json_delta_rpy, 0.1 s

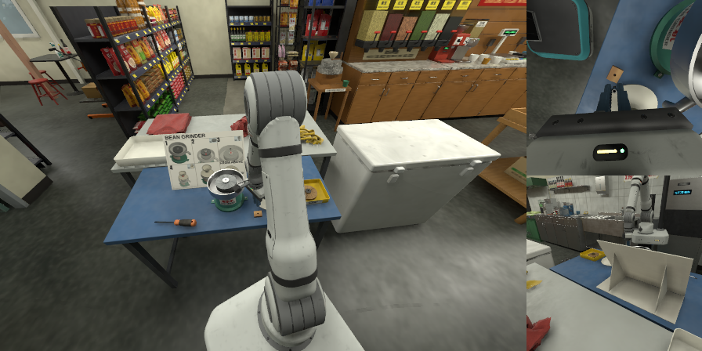R 466 -115 902, 0 -1 -100, 98 17 0, 10. Camera -3 110 1558, 64 -35 -68, -48 -88 0

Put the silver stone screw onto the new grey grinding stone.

{"arm": {"position": {"x": 1.4, "y": 0.4, "z": 18.3}, "grip": 0.07}}
